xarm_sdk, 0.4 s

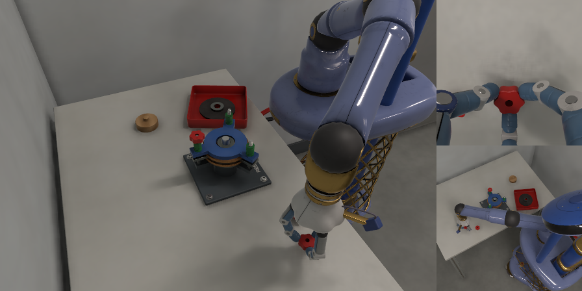R 388 475 44, 0 0 -100, 97 22 0, 26, tips 0 -21 146, 18 10 145, -19 11 146. Camera 673 758 647, -25 -68 -69, -94 35 -1
arm.set_servo_cartesian([388.5, 475.2, 44.1, -179.9, 0.0, 102.9])
arm.set_gripper_position(156)
arm.move_thumb(0.0, -20.9, 145.5)
arm.move_index(17.6, 10.0, 145.5)
arm.move_middle(-18.9, 11.3, 145.6)

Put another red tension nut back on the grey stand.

arm.set_servo_cartesian([388.7, 475.5, 58.6, -179.8, 0.0, 108.4])
arm.set_gripper_position(67)
arm.move_thumb(0.0, -10.9, 141.0)
arm.move_index(3.5, 2.0, 138.4)
arm.move_middle(-5.3, 3.0, 138.6)
